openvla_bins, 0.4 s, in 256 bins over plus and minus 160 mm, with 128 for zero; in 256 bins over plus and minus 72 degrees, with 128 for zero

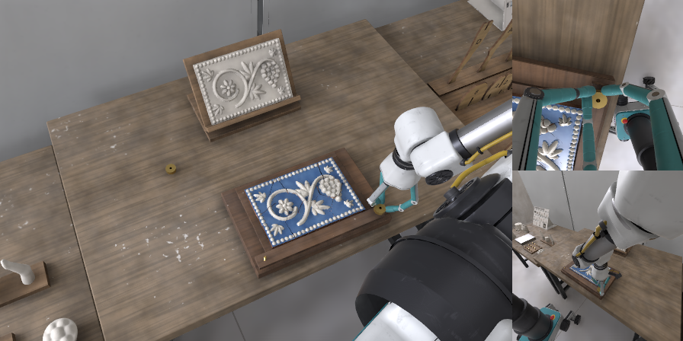R 306 86 1066, 0 54 84, 10 84 -54, 13, tips 0 -10 196, 10 8 198, -6 -15 192. Base. Camera 997, 0 -55 -84

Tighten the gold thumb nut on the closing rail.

128 128 128 128 128 128 22 128 125 129 134 132 130 122 120 128 128 128 128
